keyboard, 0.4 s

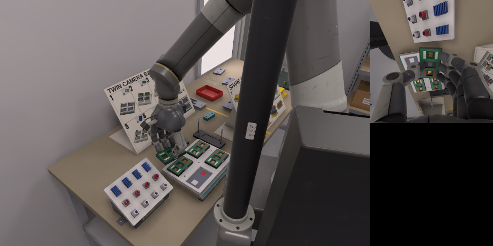R -50 576 651, -1 100 0, -64 -1 77, 31, tips 0 -28 176, 30 26 178, 0 26 178, -30 26 178. Base. Camera 739, 0 59 81, 100 0 0

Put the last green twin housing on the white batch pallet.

> d75 f46 s13 q9 x15
